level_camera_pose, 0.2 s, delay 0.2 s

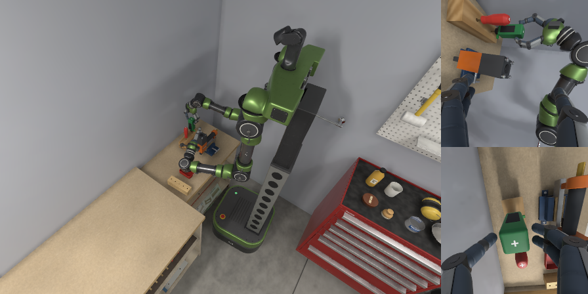R -120 1263 1339, 1 100 0, 82 -1 -57, 57, tips 0 -38 145, 12 36 146, -12 37 147. L -54 1194 1083, 25 34 91, 9 -94 33, 126, tips 0 75 146, 12 -74 146, -12 -74 147. Base. Camera 2218, 6 76 65, 100 -8 0
R470816585501600500582499443057t500500500i500500500m500500500 L486799521525534591509406533126t500500500i500500500m500500500 B500500500

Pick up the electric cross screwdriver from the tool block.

R470830585501600500582500443046t500507500i500494500m500494500 Lm500501499
